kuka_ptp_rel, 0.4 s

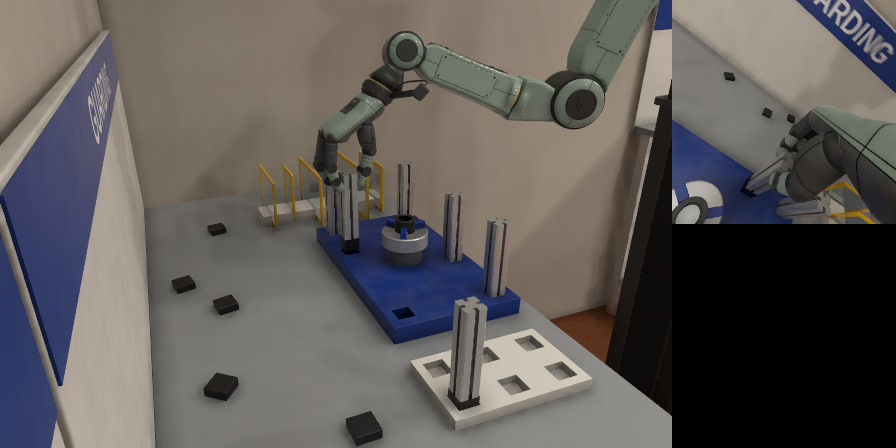R joints 13 15 98 11 -78 -18, 660 -75 189, 0 0 -100, 99 10 0, 24, tips 20 34 148, 27 77 150, 5 78 150, -16 71 145. Torso joints 835. Base. Camera 900 873 532, -20 -89 -41, -97 23 -4

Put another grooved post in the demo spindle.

PTP_REL {A1 0.64, A2 -0.85, A3 0.03, A4 1.11, A5 1.33, A6 -1.18}
GRIP(9.2)
